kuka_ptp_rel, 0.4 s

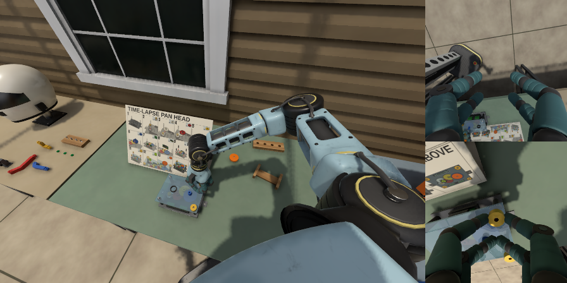R joints 80 45 -108 111 -100 66 39, 390 -132 89, -6 10 -99, -88 -48 1, 18, tips 18 -17 130, 19 17 131, -19 7 127, -19 -6 127. L joints 95 120 -67 126 -75 113 44, 236 472 371, 0 0 -100, 82 57 0, 40, tips 19 28 131, 19 -28 131, -19 -28 131, -19 27 131. Torso joints 796. Base. Head -30 48. Camera 120 -38 675, 58 -34 -74, -50 -87 0

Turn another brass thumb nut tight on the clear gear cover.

R: PTP_REL {A1 -2.25, A2 0.67, A3 2.00, A4 1.27, A5 -7.95, A6 0.36, A7 52.83}
R: GRIP(3.0)
R: SET_thumb({thumb_x -0.2, thumb_y -0.5, thumb_z 0.7})
R: SET_index({index_x 0.0, index_y -1.6, index_z 0.0})
R: SET_middle({middle_x 0.0, middle_y -0.8, middle_z 0.1})
R: SET_ring({ring_x 0.0, ring_y 0.8, ring_z 0.2})
L: GRIP(40.4)
